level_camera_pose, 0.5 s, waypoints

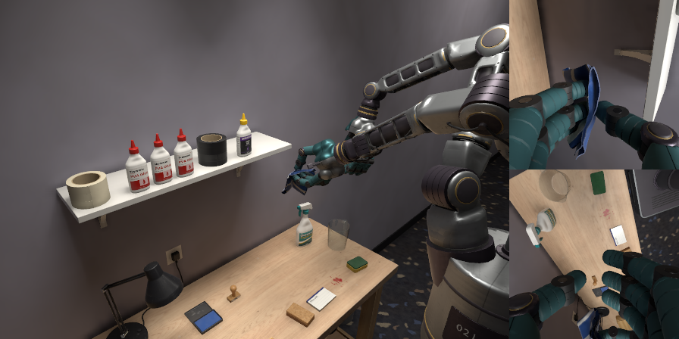R 424 638 1400, -23 97 -10, 34 -1 -94, 24, tips 0 -28 232, 37 26 235, 0 25 234, -37 25 234. L 192 604 1296, -52 57 63, -36 -82 44, 1, tips 0 15 231, 37 -15 235, 0 -14 235, -37 -47 237. Camera 2103, 0 42 91, 100 1 0
R606660600477597490534499406024t500500500i500500500m500500500r500500500 L548651574448557563464418544001t500500500i500500500m500500500r500500500

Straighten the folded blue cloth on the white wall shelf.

R599654611479597493531500405024m500501501 L546636573445554564466416542000t500498499i500499500m500505498r500507500
